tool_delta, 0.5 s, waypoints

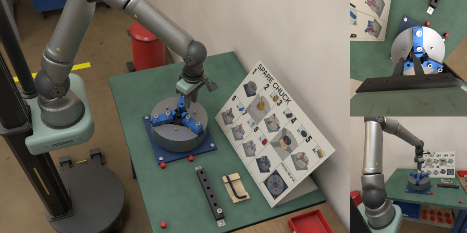R 69 963 848, 0 100 0, -67 0 -74, 25. Base. Camera 1140, 1 78 63, 100 -1 0

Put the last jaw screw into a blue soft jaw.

R664606519500500500500 B500500500
